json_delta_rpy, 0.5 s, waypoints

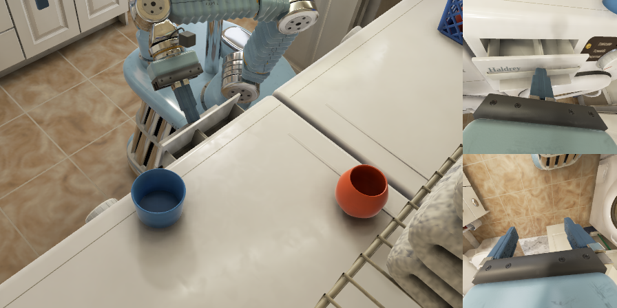R 424 -203 905, 0 0 -100, 0 100 0, 94. L 406 368 928, 22 79 -57, 97 -26 0, 0. Camera 839 819 1645, -47 -37 -80, -70 71 9

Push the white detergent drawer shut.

{"right": {"position": {"x": 0.0, "y": 0.4, "z": 0.6}}, "left": {"position": {"x": 0.7, "y": 15.1, "z": -0.4}, "rotation": {"roll": 0.0, "pitch": 0.0, "yaw": 0.1}}}
